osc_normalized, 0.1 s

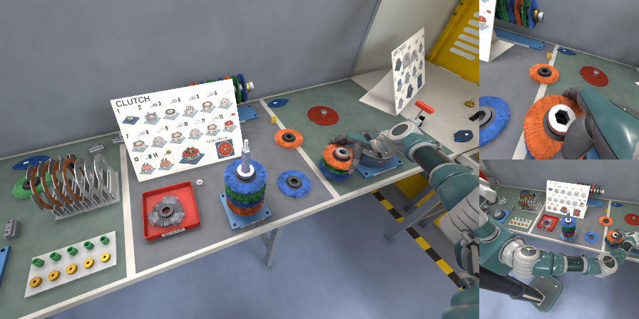R 652 -403 82, -5 36 -93, 99 12 -1, 96, tips 15 -24 117, 22 117 119, 4 111 123, -13 111 120, -28 106 101. Base. Head -3 49. Camera 132 -10 691, 66 -4 -75, -6 -100 0

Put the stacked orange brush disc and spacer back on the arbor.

[0.000, 0.000, 0.000, 0.000, 0.000, 0.000, -1.00, 0.001, 0.037, 0.020, -0.001, -0.015, 0.008, 0.000, -0.011, 0.004, 0.000, 0.000, 0.000, 0.000, 0.000, 0.000, 0.000, 0.000, 0.000, 0.000, 0.000]
